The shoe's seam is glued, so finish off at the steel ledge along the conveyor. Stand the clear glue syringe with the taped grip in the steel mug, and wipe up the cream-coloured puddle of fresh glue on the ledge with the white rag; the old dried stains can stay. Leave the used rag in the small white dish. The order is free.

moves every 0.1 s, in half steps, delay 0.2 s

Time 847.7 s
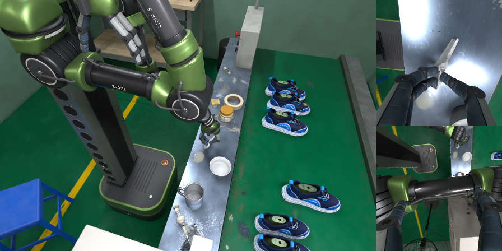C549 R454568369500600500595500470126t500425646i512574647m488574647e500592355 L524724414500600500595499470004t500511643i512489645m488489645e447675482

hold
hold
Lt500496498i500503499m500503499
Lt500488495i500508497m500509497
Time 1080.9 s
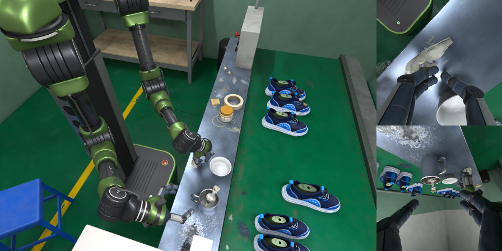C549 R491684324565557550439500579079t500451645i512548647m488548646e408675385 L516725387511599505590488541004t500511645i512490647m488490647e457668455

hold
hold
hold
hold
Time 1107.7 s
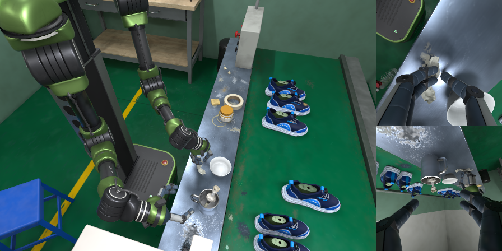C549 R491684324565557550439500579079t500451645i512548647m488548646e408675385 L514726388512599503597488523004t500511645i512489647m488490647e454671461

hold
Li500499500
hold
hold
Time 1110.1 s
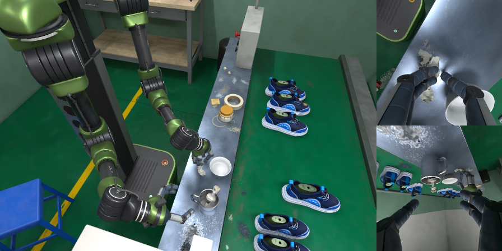C549 R491684323565557550439500579079t500451645i512548647m488548646e408675385 L515726387512599503597488523004t500511645i512490647m488489647e455670460

L502500503m500500501
hold
L502502503
L502502503m500501500
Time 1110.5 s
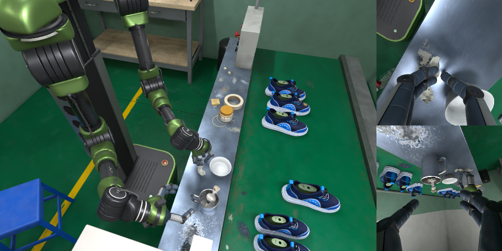C549 R491684324565557550439500579079t500451645i512548647m488548646e408675385 L515726387512599503597488523004t500511645i512490647m488489647e455670460

hold
L502500503
hold
L501500504
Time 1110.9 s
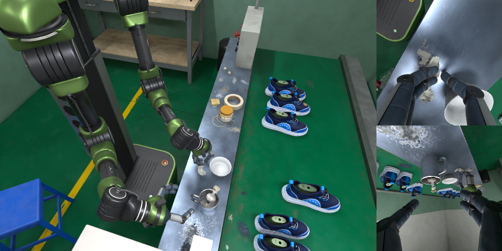C549 R491684324565557550439500579079t500451645i512548647m488548646e408675385 L516726387512599503597488523004t500511645i512490647m488490647e455670460

L501500504
L501502504
hold
L501500504
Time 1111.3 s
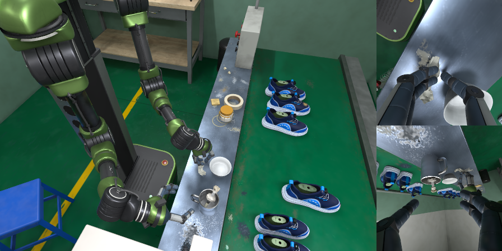C549 R491684323565557550439500579079t500451645i512548647m488548646e408675385 L516726388512599503597488523004t500511645i512490647m488490647e455670460

hold
L502500506
hold
L501502504i500500499
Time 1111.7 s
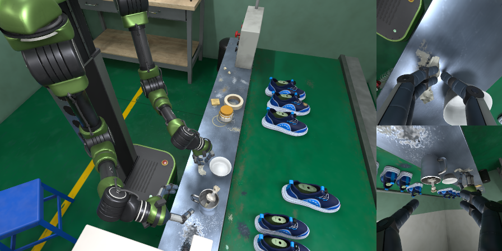C549 R491684323565557550439500579079t500451645i512548647m488548646e408675385 L516726388512599503597488523004t500511645i512490647m488490647e455670461

L501502504
L499500506m500499500
Li500500501
Li500500501
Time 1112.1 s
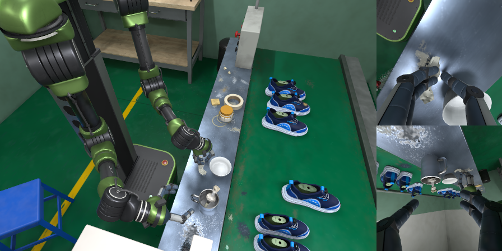C549 R491684324565557550439500579079t500451645i512548647m488548646e408675385 L516726388512599503597488523003t500511645i512490646m488491647e455671461

L499500503
L498500504m500498500
hold
L499500506
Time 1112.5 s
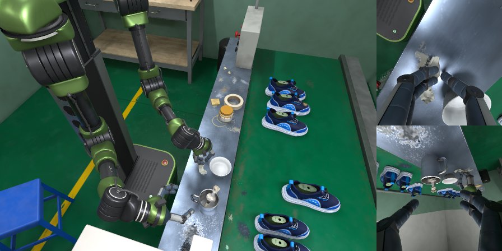C549 R491684324565557550439500579079t500451645i512548647m488548646e408675385 L516726389512599503597488523003t500511645i512491646m488491646e455671461

Li500499500
L499502506m500499501
hold
L498500504i500498501
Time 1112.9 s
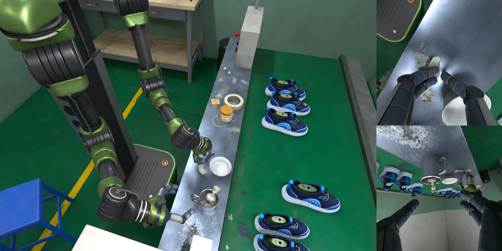C549 R491684324565557550439500579079t500451645i512548647m488548646e408675385 L516726389512599503597488523004t500511645i512491646m488490646e455671461

L498500504
Lm500499501
L496502505
hold
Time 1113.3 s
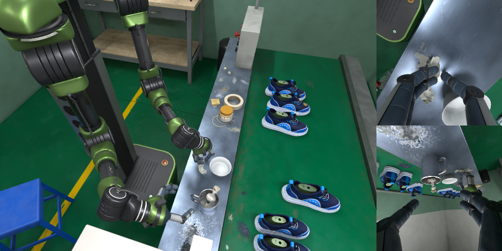C549 R491684323565557550439500579079t500451645i512548647m488548646e408675385 L516726389512599503597488523004t500511645i512490646m488490646e455671462

hold
L496502505
Lm500498501
hold
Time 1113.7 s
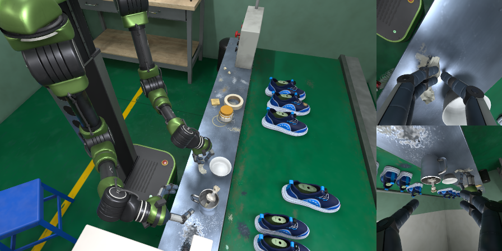C549 R491684324565557550439500579079t500451645i512548647m488548646e408675385 L516726389512599503597488523003t500511645i512490646m488491646e455671462

L495502503
hold
Li500498501
L495502503
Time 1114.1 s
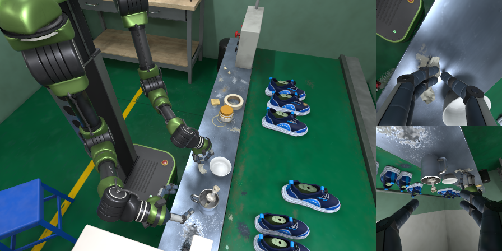C549 R491684324565557550439500579079t500451645i512548647m488548646e408675385 L516726390512599503597488523003t500511645i512490646m488491646e454671462

hold
Lm500497502
hold
Li500497501
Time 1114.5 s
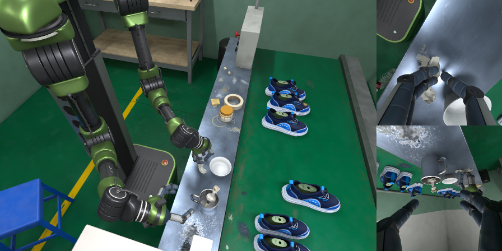C549 R491684324565557550439500579079t500451645i512548647m488548646e408675385 L515726390512599503597488523003t500511645i512491646m488491646e454671462

hold
Lm500496501
hold
L496502505500504500500
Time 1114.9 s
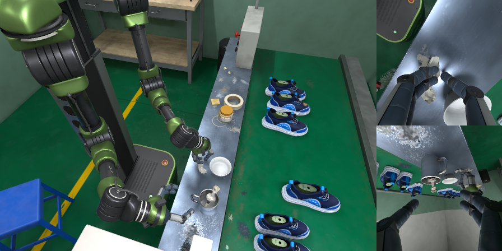C549 R491684324565557550439500579079t500451645i512548647m488548646e408675385 L515726390512599503597488523003t500511645i512490647m488491647e454671462

L493502507500510500500m500496501
L490502509500516500500m500496501
L488502511500518500500
L487502509500520500500
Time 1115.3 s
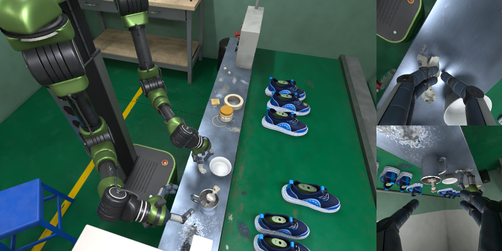C549 R491684323565557550439500579079t500451645i512548647m488548646e408675385 L515726390512599502597488519004t500511645i512490647m488490646e454672464

L487502509500520500500
L487502509500520500500
L487504509500520500500i500498501
L486504512500520500500
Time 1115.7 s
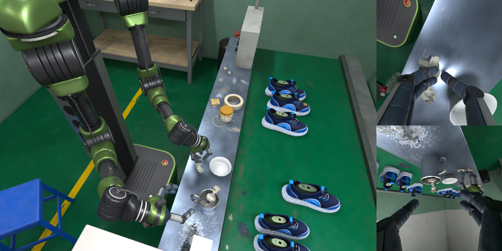C549 R491684324565557550439500579079t500451645i512548647m488548646e408675385 L513726391512599501599487510004t500511645i512490647m488490646e452673467

L486502512500520500500
L488502511500518500500i500498501
L491504508m500497502
hold
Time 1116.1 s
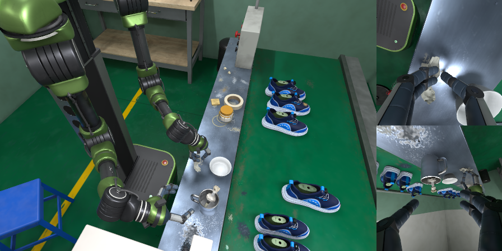C549 R491684324565557550439500579079t500451645i512548647m488548646e408675385 L512726392513599500599487500004t500511645i512490647m488490646e450673471

L496502505
L499502506
L499502506
L499502506
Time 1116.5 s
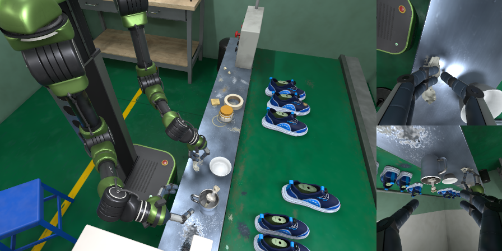C549 R491684324565557550439500579079t500451645i512548647m488548646e408675385 L511726393513599499599487496004t500511645i512490647m488491647e450674472

L497502507
hold
L497502507
hold
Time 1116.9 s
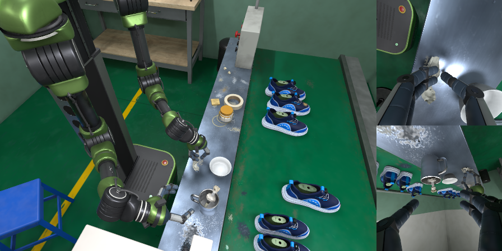C549 R491684323565557550439500579079t500451645i512548647m488548646e408675385 L511726393513599499599487496004t500511645i512490647m488490647e449674472

L497502507m500496501
hold
hold
L497502507
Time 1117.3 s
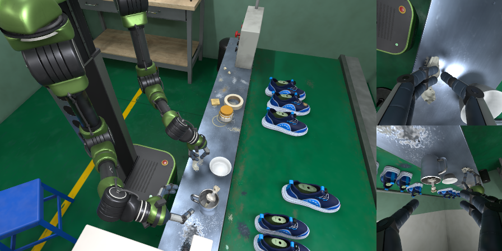C549 R491684324565557550439500579079t500451645i512548647m488548646e408675385 L511726393513599499599487496004t500511645i512490647m488490647e449674473

Lm500497501
L496502505i500499500
L496502505
Lm500498501
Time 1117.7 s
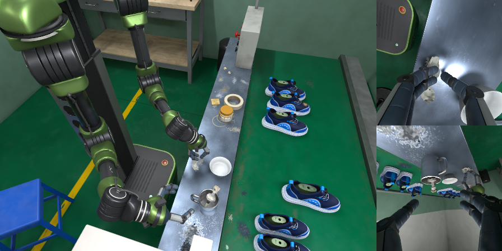C549 R491684324565557550439500579079t500451645i512548647m488548646e408675385 L511726394513599499599487496005t500511645i512490647m488489647e449674473

L496502505
hold
L495502503
L495502503
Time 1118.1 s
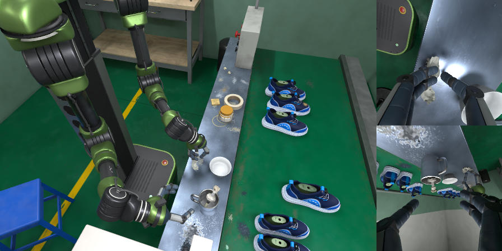C549 R491684324565557550439500579079t500451645i512548647m488548646e408675385 L510726394513599499599487496004t500511645i512490647m488490647e449674473

hold
L495502503m500497501
hold
hold
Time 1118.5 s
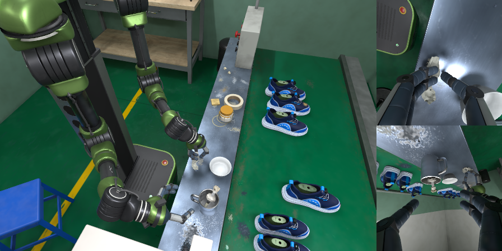C549 R491684324565557550439500579079t500451645i512548647m488548646e408675385 L510726394513599499599487496004t500511645i512490646m488490647e449674474

hold
L497500502
L494502502
hold
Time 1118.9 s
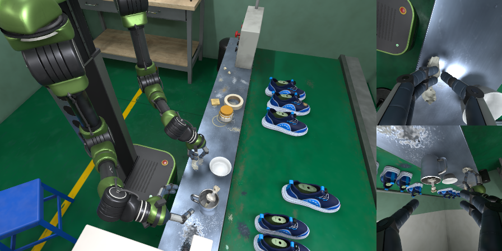C549 R491684324565557550439500579079t500451645i512548647m488548646e408675385 L510726394513599499599487496004t500511645i512490646m488491646e449674474

Li500499501m500496501
L496500501
hold
L496502501m500496502
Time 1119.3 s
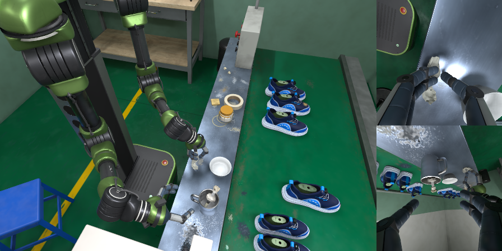C549 R491684324565557550439500579079t500451645i512548647m488548646e408675385 L509726394513599499599487496003t500511645i512491646m488490646e449674474

Li500498501
L496502501
L494500499
hold
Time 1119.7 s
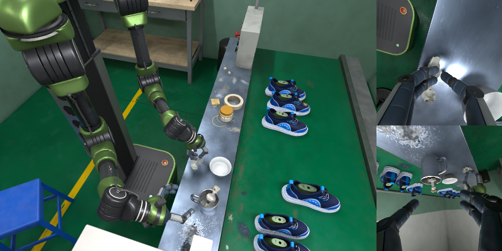C549 R491684324565557550439500579079t500451645i512548647m488548646e408675385 L509726394513599499599487496004t500511645i512491646m488490646e448674474

L496502498i500497501
hold
hold
L496500498
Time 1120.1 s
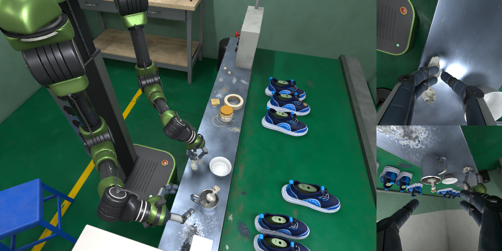C549 R491684324565557550439500579079t500451645i512548647m488548646e408675385 L509726394513599500599487496004t500511645i512490647m488490647e448674474

hold
hold
L499502498
L499502498
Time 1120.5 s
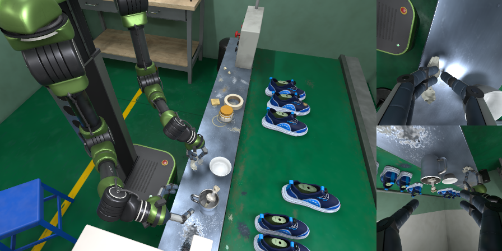C549 R491684324565557550439500579079t500451645i512548647m488548646e408675385 L508726394513599500599487496004t500511645i512490647m488490647e449674473

hold
L499500498m500497501
L498500497i500499500
Lm500498501
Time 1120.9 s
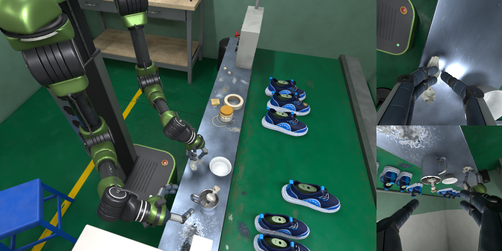C549 R491684324565557550439500579079t500451645i512548647m488548646e408675385 L508726393513599500599487496005t500511645i512489647m488489647e449674473

hold
Li500501500
hold
hold
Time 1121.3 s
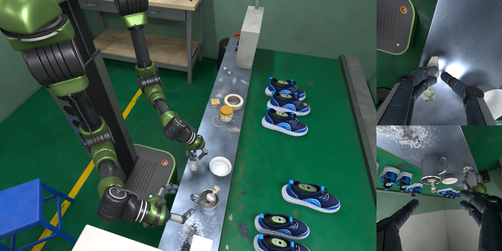C549 R491684324565557550439500579079t500451645i512548647m488548646e408675385 L508726393512599499599488496005t500511645i512489647m488489647e449674473

hold
L500502500m500499501
hold
L500500500
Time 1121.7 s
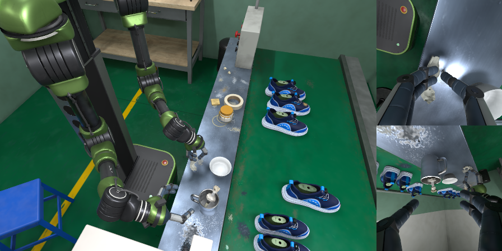C549 R491684324565557550439500579079t500451645i512548647m488548646e408675385 L508726393512599499599488496004t500511645i512490647m488489647e449674473

L500500500
hold
L502502499
Lm500499500
